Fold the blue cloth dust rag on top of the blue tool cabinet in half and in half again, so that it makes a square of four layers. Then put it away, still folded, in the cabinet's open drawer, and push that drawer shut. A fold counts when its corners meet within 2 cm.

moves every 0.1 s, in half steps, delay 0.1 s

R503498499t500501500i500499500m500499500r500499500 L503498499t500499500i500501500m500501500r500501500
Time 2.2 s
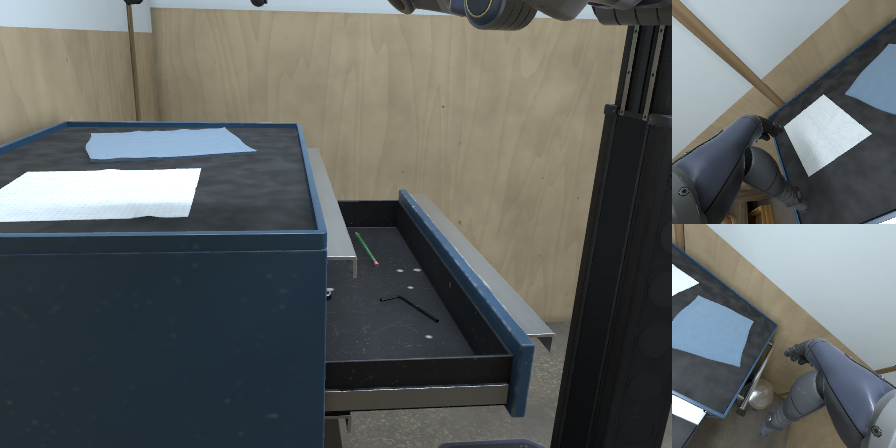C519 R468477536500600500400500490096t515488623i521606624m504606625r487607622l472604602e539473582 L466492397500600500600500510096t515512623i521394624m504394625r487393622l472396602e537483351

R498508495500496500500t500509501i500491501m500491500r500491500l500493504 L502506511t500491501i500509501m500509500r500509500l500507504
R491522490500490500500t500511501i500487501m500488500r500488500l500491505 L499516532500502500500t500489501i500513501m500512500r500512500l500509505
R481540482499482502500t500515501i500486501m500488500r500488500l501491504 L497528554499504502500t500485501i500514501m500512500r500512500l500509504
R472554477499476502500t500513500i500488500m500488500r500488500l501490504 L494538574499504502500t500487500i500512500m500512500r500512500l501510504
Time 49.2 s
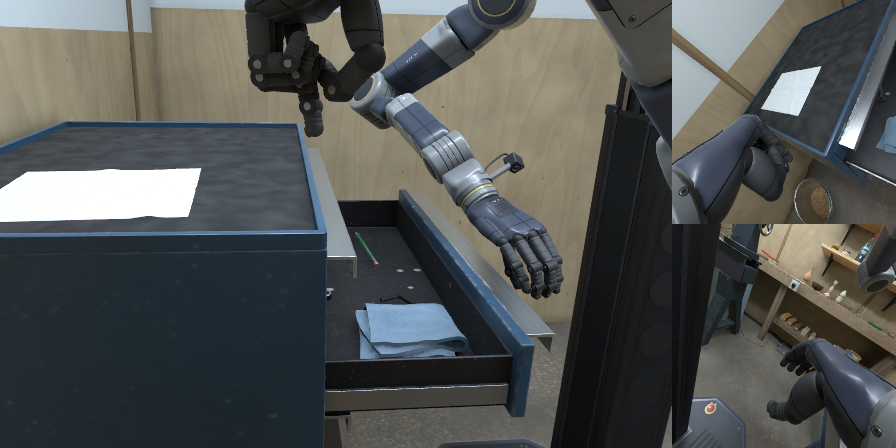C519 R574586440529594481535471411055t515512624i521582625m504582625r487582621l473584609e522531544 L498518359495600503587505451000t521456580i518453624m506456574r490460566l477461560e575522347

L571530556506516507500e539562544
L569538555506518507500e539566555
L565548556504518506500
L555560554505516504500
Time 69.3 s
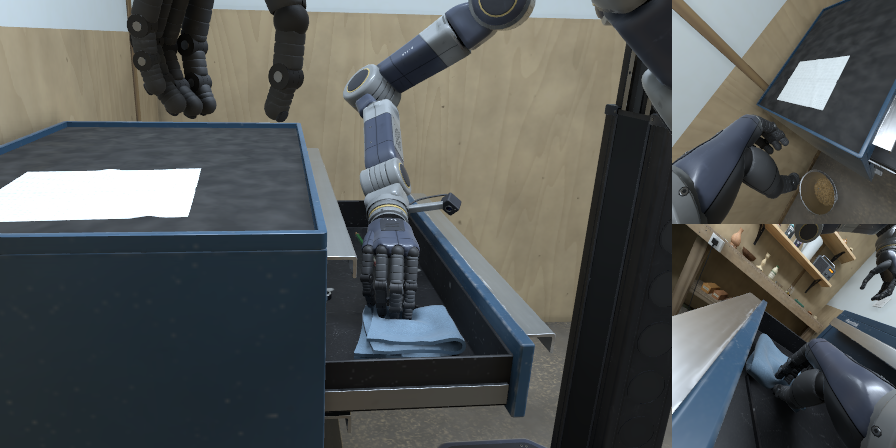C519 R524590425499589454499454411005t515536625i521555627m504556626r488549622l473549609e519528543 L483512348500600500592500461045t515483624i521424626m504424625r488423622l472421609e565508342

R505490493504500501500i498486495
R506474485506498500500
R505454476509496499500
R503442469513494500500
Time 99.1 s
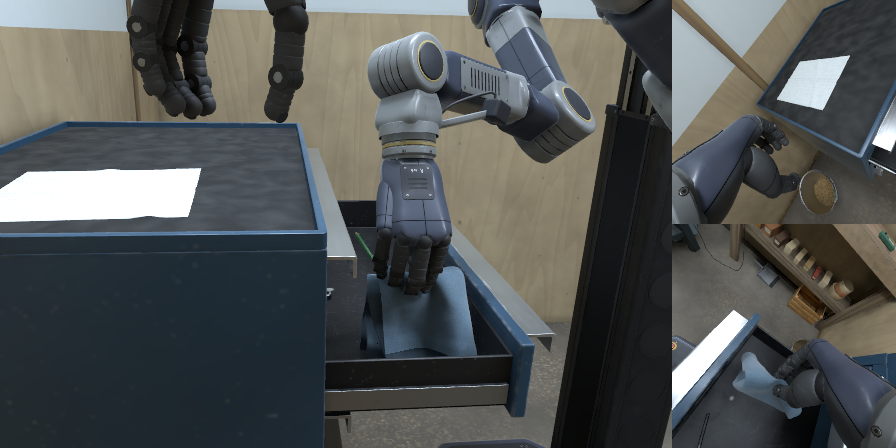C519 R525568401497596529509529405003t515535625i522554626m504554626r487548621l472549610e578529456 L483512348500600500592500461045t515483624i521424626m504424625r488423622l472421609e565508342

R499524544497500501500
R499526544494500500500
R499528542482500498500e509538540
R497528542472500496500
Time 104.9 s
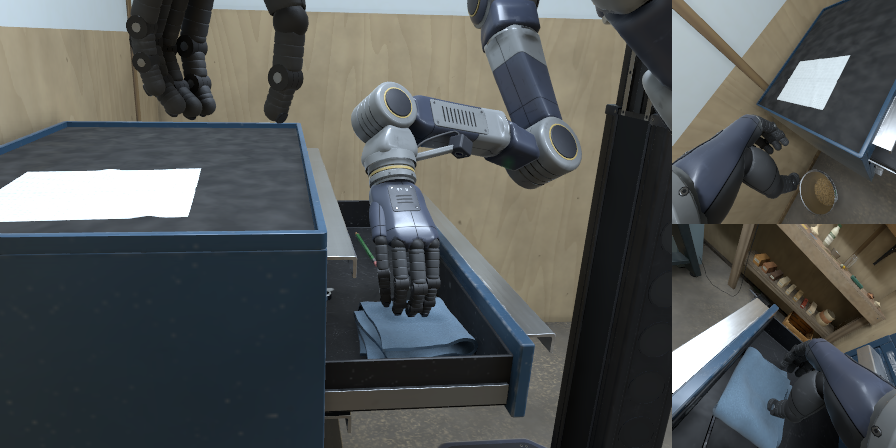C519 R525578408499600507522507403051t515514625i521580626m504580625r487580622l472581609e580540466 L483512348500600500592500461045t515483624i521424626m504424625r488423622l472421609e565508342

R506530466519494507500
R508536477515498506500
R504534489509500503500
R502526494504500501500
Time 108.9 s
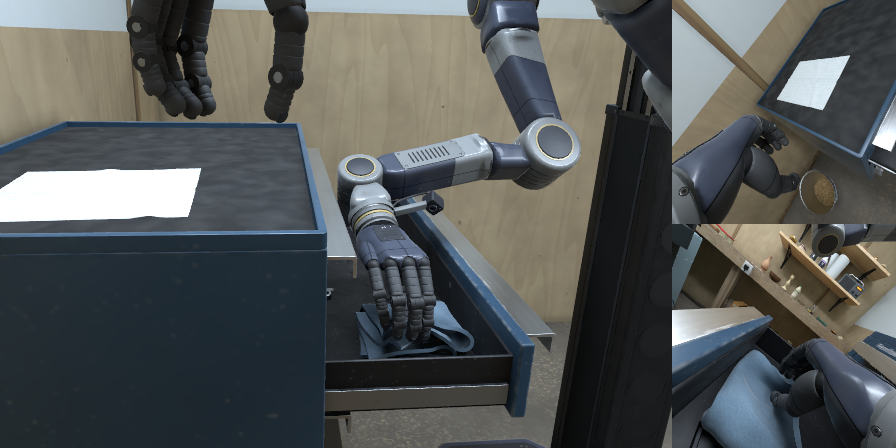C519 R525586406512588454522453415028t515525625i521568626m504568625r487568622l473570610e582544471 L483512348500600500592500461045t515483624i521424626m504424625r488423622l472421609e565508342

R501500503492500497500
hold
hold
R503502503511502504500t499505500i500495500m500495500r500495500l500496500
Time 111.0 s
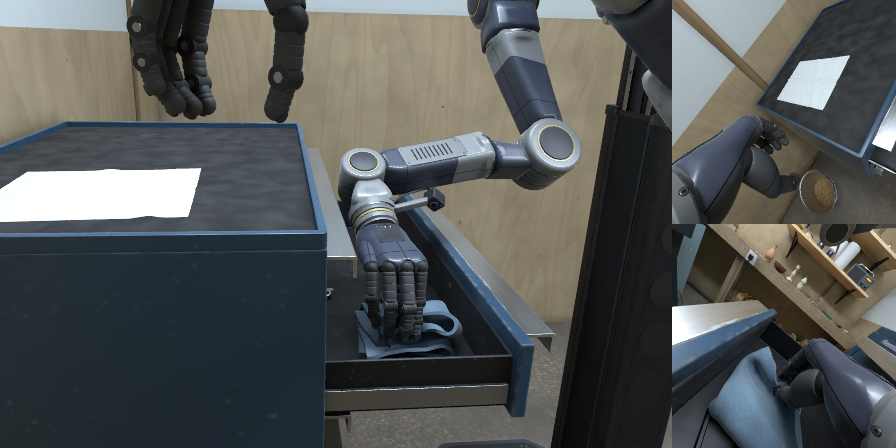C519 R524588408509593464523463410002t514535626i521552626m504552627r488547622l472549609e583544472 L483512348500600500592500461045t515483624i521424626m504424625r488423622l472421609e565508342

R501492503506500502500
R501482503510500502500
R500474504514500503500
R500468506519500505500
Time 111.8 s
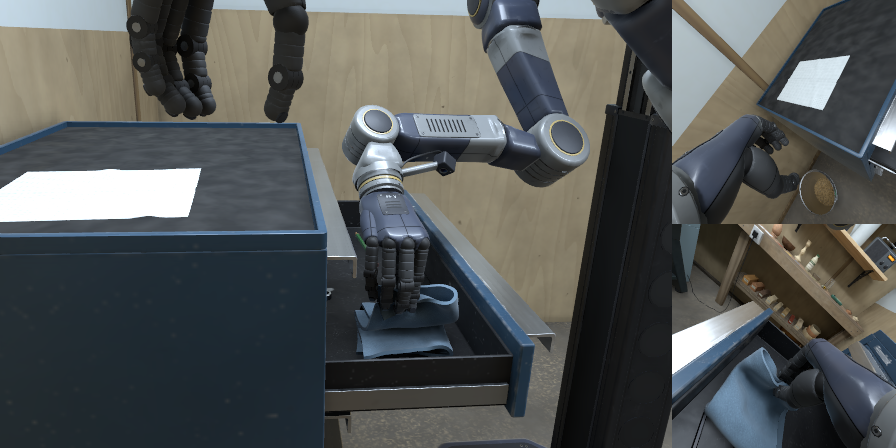C519 R523579411502598482519482404002t514534626i520551626m504552626r488547622l472549609e584542469 L483512348500600500592500461045t515483624i521424626m504424625r488423622l472421609e565508342

R494472515514512507500
R495476513512510507500
R498482512509508505500
R498488510508506503500
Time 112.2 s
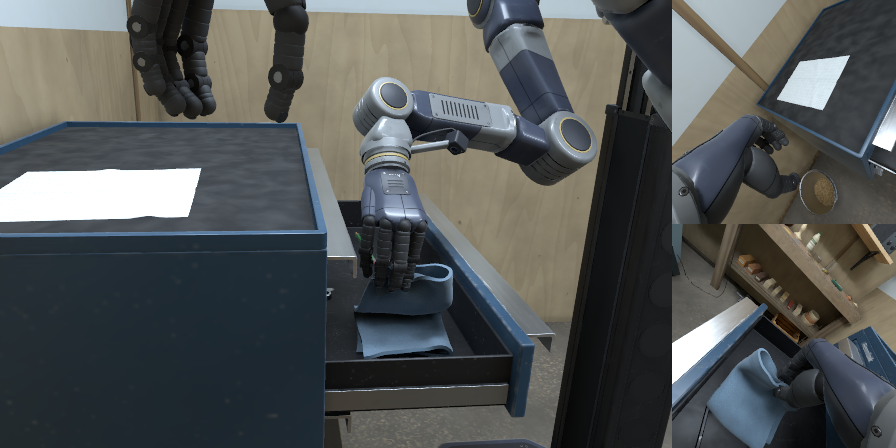C519 R521573415496600493511493401002t514534626i520551626m504552626r488547622l472549609e587541469 L483512348500600500592500461045t515483624i521424626m504424625r488423622l472421609e565508342

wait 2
R501498503
hold
R502498501
R501504496502500501500
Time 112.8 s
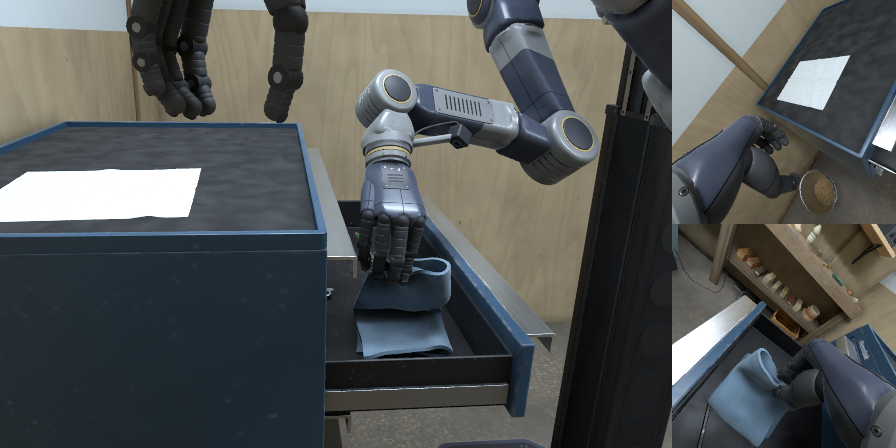C519 R521572415495600495510495401002t514534626i520551626m504552626r488547622l472549609e587540468 L483512348500600500592500461045t515483624i521424626m504424625r488423622l472421609e565508342

R499510491506502502500
R499516485508502503500
R499520480510502502500
R499522480512504502500
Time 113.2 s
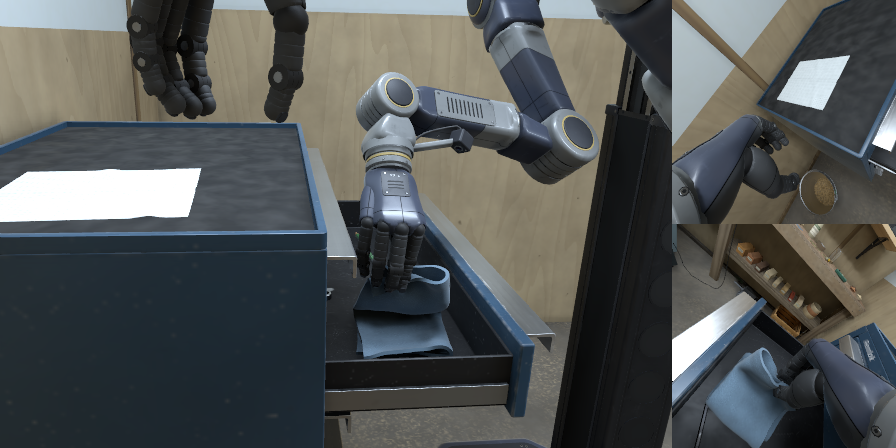C519 R521574413494600498509499400002t514534626i520550626m504552626r488547622l472549609e587540468 L483512348500600500592500461045t515483624i521424626m504424625r488423622l472421609e565508342

R498524482514504503500
R499524485514504503500
R500524487515502501500
R500524487515502501500
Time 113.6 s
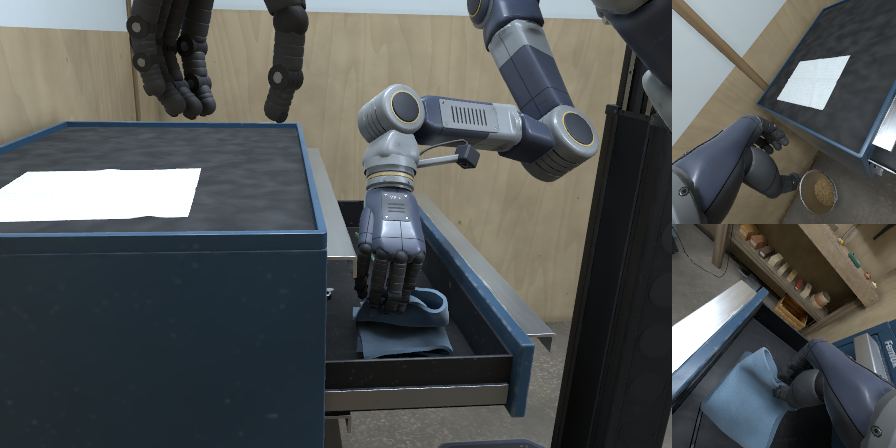C519 R520580409493599509506509401002t514534626i520550626m504551626r488547622l472549609e585538465 L483512348500600500592500461045t515483624i521424626m504424625r488423622l472421609e565508342

R501522492515502501500m500495497
R502518494510502502500
R503516499506500500500
R502512501504500501500
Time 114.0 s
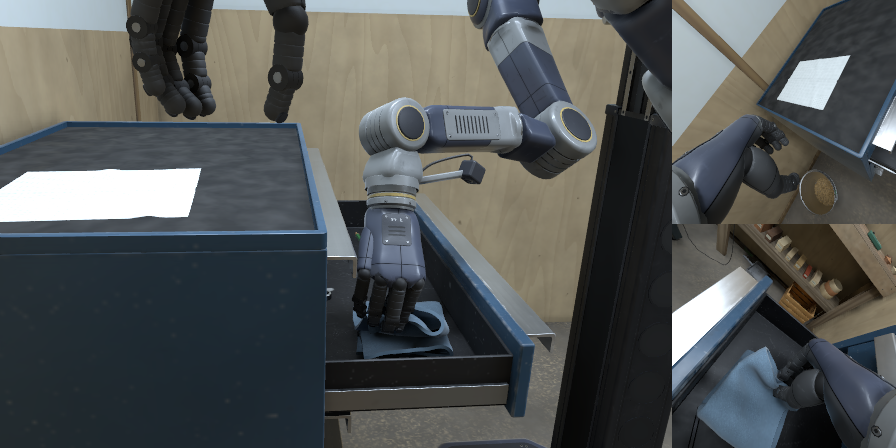C519 R520585407493598519505519402002t514534626i520550625m504551626r488547622l472549609e583537463 L483512348500600500592500461045t515483624i521424626m504424625r488423622l472421609e565508342

R500508500502500501500
R501504503
hold
hold
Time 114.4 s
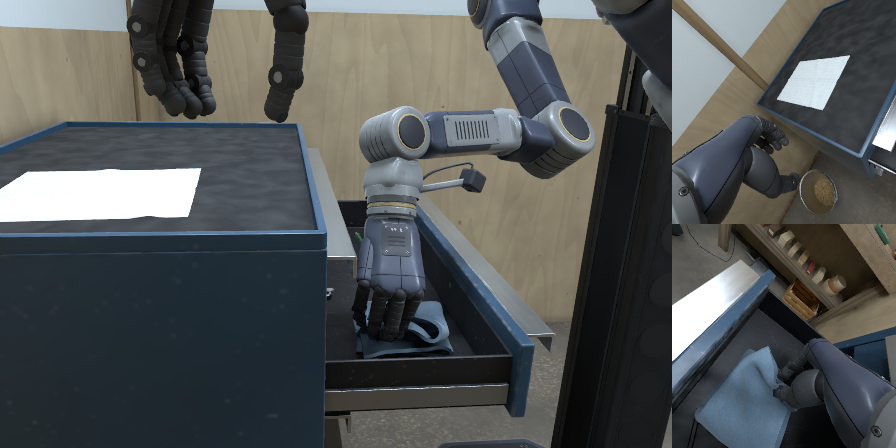C519 R520587407493597521505521402002t514534626i520550625m504551626r488547622l472549609e583537463 L483512348500600500592500461045t515483624i521424626m504424625r488423622l472421609e565508342

hold
R501500503494500500500t503518494i500493497m501498498r499503500l499503501
R501502503485500499500t502503497i501508501m500510500r499512501l497512502
R502500501481500499500t501487499i501525502m500522500r499531502l498524502
R501496498481500499500t501481499i500526501m500524500r499529500l501529500
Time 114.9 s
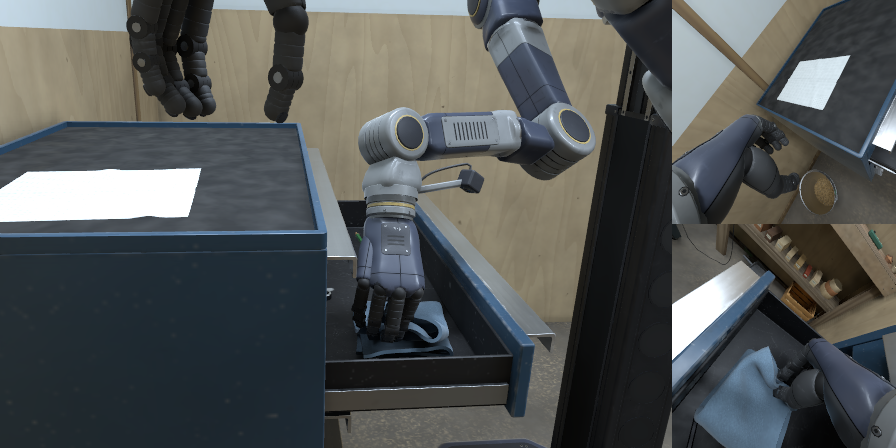C519 R520588407493598516505516401004t514533626i521550626m504554625r487551622l471553610e583538464 L483512348500600500592500461045t515483624i521424626m504424625r488423622l472421609e565508342

R501496498483500500500t501480499i500525497r501520499l502520499
R501498498485500501500t501489499i500512497m500509499r501507498
R503498499485500499500t500497500i500505499m500504500l501504499e500510513
R503496497488500498500
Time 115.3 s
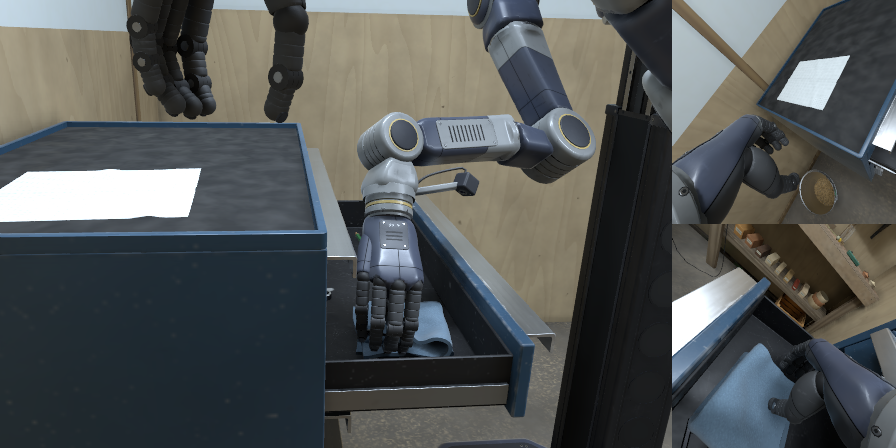C519 R520587406493600503505503400049t515514624i521579625m504577625r487579622l471580610e585540467 L483512348500600500592500461045t515483624i521424626m504424625r488423622l472421609e565508342

R501496496492500499500
R501498496494500500500
R501498496
R502498494
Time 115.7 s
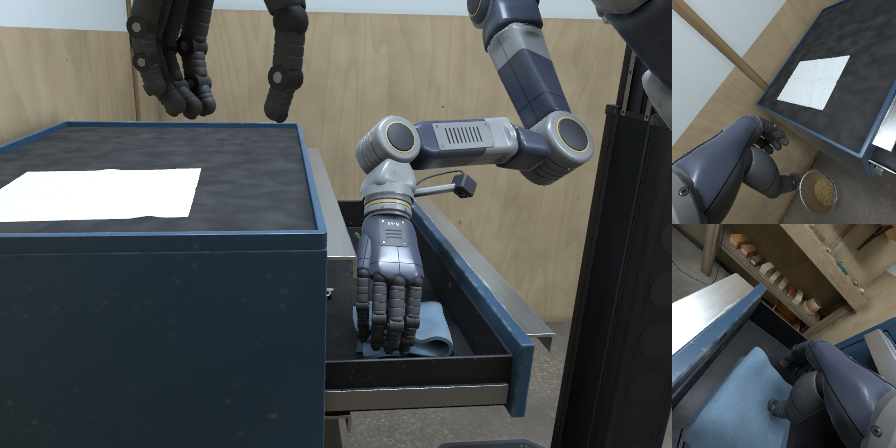C519 R520587404494600496505497400051t515514625i521580626m504579625r488579622l472582609e585541468 L483512348500600500592500461045t515483624i521424626m504424625r488423622l472421609e565508342

R502498494
R503496499
R502486501497500501500
R504474501496500500500
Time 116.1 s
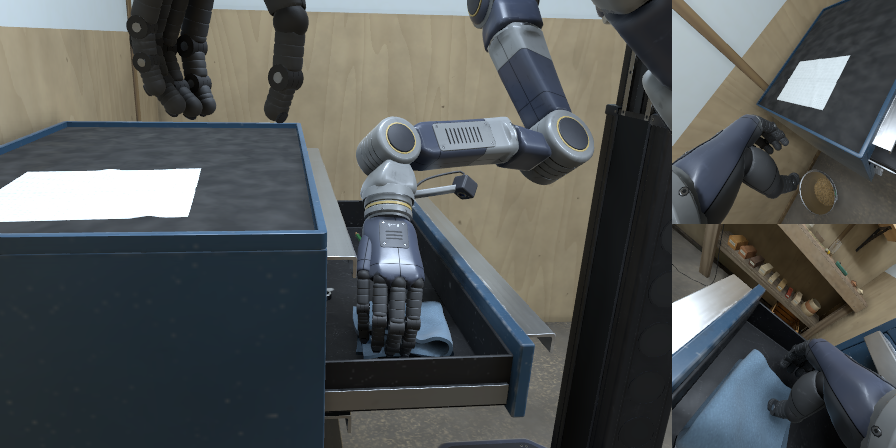C519 R520586403494600496505496400050t515514625i521580626m504579625r488579622l472582609e585540468 L483512348500600500592500461045t515483624i521424626m504424625r488423622l472421609e565508342

R504460508492500499500
R505454515490500498500
R506462530490498498500
R505474544491496497500
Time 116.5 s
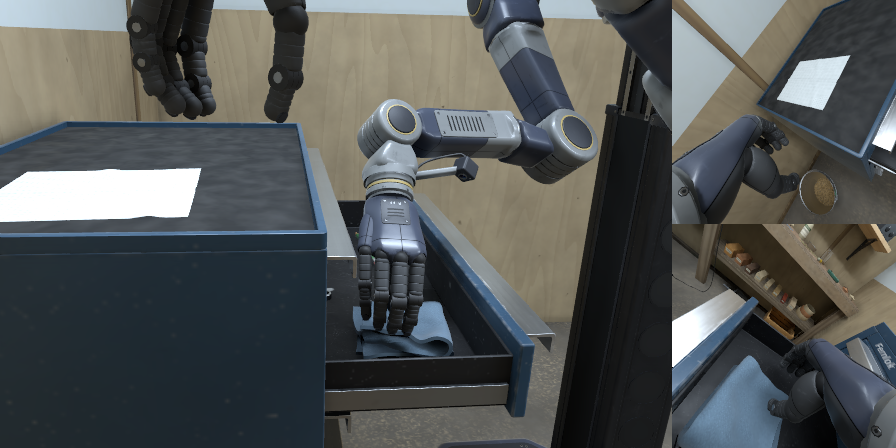C519 R520579404495599490505491401050t515514625i521580626m504579625r488579622l472582609e587540468 L483512348500600500592500461045t515483624i521424626m504424625r488423622l472421609e565508342

R503484555491494495500
R505488555494494493500
R505490551494496493500
R504494546495496496500
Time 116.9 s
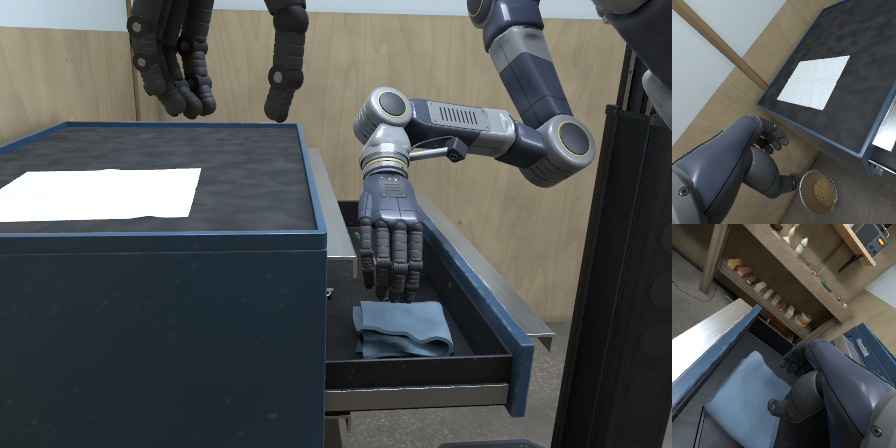C519 R521574416499599483508484402050t515514625i521580626m504579625r488579622l472582609e587543472 L483512348500600500592500461045t515483624i521424626m504424625r488423622l472421609e565508342

R504494536495496496500
R503496527
hold
R502498505
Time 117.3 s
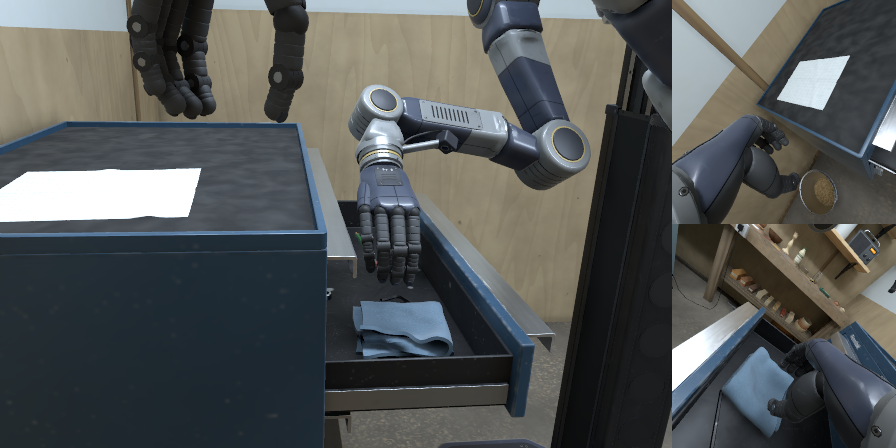C519 R522573422501598480510480402050t515514625i521580626m504579625r488579622l472582609e587545474 L483512348500600500592500461045t515483624i521424626m504424625r488423622l472421609e565508342

hold
hold
hold
R501500503t500497500i499504500m500495498r500499500
Rt500489501i498512501m501479487r500485494l501493500
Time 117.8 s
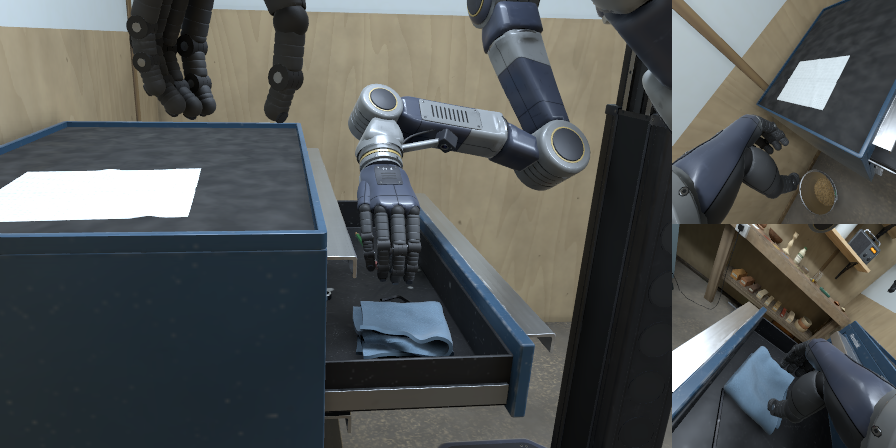C519 R522573422501598481510481402050t515514625i521580626m504579626r488579622l472582609e587545474 L483512348500600500592500461045t515483624i521424626m504424625r488423622l472421609e565508342

Rt500480500i496520500m501467468r501466477l504473493
Rt500478498i495521498m502472458r502464457l507458472
Rt500484497m501485467r504477455l506465455
Ri498506498r502493472l504484459
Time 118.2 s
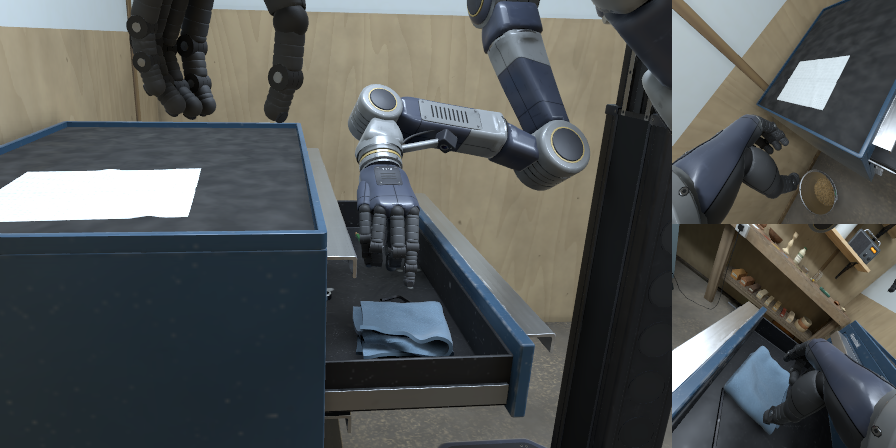C519 R522573422502598481510481402062t515496625i517600626m505547595r488547599l474554601e587545474 L483512348500600500592500461045t515483624i521424626m504424625r488423622l472421609e565508342

Rm501498493r500499486l501498480
Rm500500495
Rr500500498l501500498
Rr500500498
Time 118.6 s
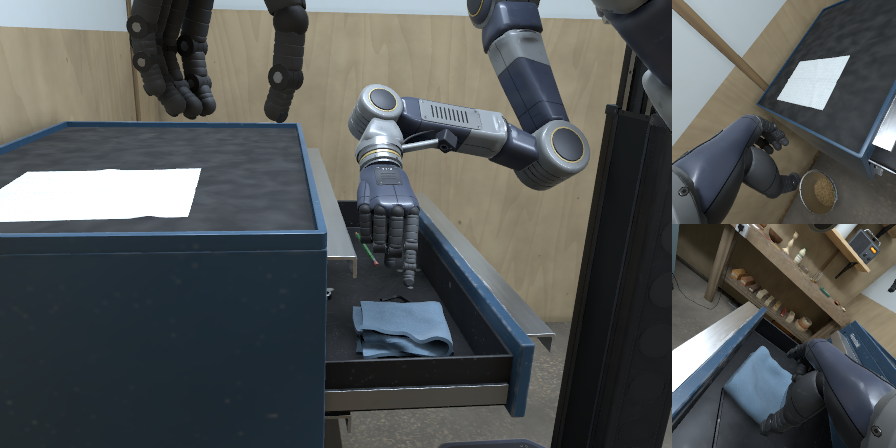C519 R522573422501598481510481402071t515488623i515605624m506543577r490540568l479538563e587545474 L483512348500600500592500461045t515483624i521424626m504424625r488423622l472421609e565508342

Rm500500499
Rl500501499
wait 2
Rl500501499
R503500499t501514502i500493502
R505500491502498501500t501518502i500489502
R508500484504496500500t500517501i500489501
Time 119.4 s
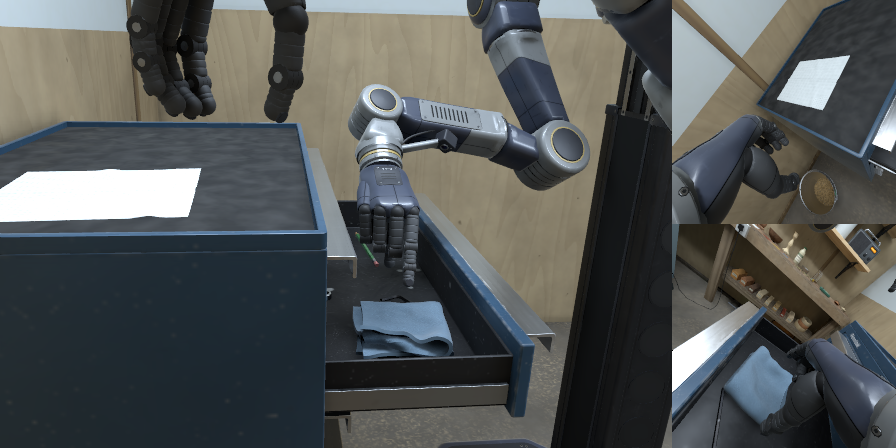C519 R522573422502598481510481402069t515490623i515604624m506543574r490540566l479539560e587545474 L483512348500600500592500461045t515483624i521424626m504424625r488423622l472421609e565508342

R509500476506496500500t500512500i500488500
R511500470508494501500t500513500i500490500
R511500470508494501500t500509500i500489500
R510500472508494501500t500506500i500489500
